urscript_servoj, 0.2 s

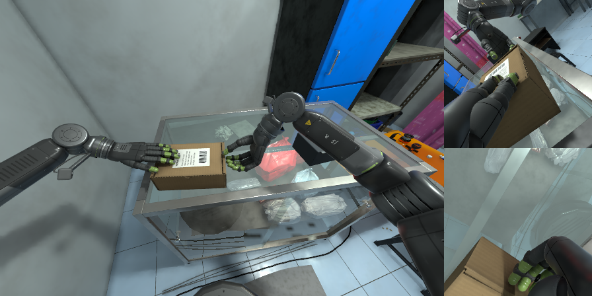R joints 86 23 -61 89 -83 88 -35, 509 47 78, -19 92 -34, 0 -35 -94, 14, tips 15 32 124, 21 61 125, 4 61 125, -12 62 121, -28 64 109. L joints 57 77 -44 100 132 -65 -71, 458 299 23, 11 -32 -94, -17 93 -33, 32, tips 55 -104 74, 27 -145 94, 4 -156 99, -18 -146 96, -40 -123 85. Torso joints 156. Base. Head 8 32. Camera 185 14 424, 71 12 -69, 14 -99 -3
servoj([1.5067, 0.3943, -1.0638, 1.5496, -1.4422, 1.5344, -0.6161]) # right
rq_move(217) # right
set_thumb([0.015, 0.032, 0.124]) # right
set_index([0.021, 0.061, 0.125]) # right
set_middle([0.004, 0.061, 0.125]) # right
set_ring([-0.012, 0.062, 0.121]) # right
set_little([-0.028, 0.064, 0.109]) # right
servoj([0.9936, 1.3483, -0.7702, 1.7511, 2.3074, -1.1422, -1.2438]) # left
rq_move(171) # left
set_thumb([0.055, -0.104, 0.074]) # left
set_index([0.027, -0.145, 0.094]) # left
set_middle([0.004, -0.156, 0.099]) # left
set_ring([-0.018, -0.146, 0.096]) # left
set_little([-0.040, -0.123, 0.085]) # left
set_torso([0.156])
set_base([0.000, 0.000, 0.0000])
set_head([0.1393, 0.5589])

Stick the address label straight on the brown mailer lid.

servoj([1.5083, 0.3927, -1.0638, 1.5477, -1.4420, 1.5354, -0.6160]) # right
rq_move(218) # right
set_index([0.021, 0.062, 0.125]) # right
set_ring([-0.012, 0.061, 0.121]) # right
set_little([-0.028, 0.064, 0.110]) # right
servoj([0.9982, 1.3437, -0.7788, 1.7499, 2.2793, -1.1485, -1.2294]) # left
rq_move(211) # left
set_index([0.026, -0.141, 0.099]) # left
set_middle([0.003, -0.147, 0.108]) # left
set_ring([-0.017, -0.143, 0.099]) # left
set_little([-0.039, -0.123, 0.085]) # left
set_base([0.000, 0.000, -0.0001])
